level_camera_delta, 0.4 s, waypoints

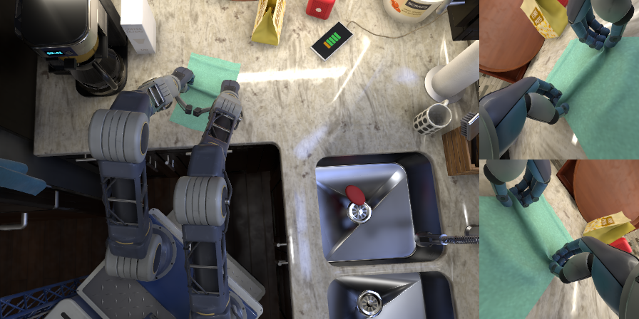R -40 1186 428, 0 100 1, 12 -1 99, 4, tips 14 35 100, 18 50 103, 4 54 103, -11 53 102. L -168 1186 464, 1 100 1, -42 1 -91, 5, tips 14 -35 100, 17 -51 103, 3 -54 103, -10 -54 102. Camera 2110, 0 98 19, 100 0 0

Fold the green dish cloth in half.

R501504498499500500507t499494502i500501501m500500502r500496500 L498504499499500500501t500501501i500502501m500502501r500504500
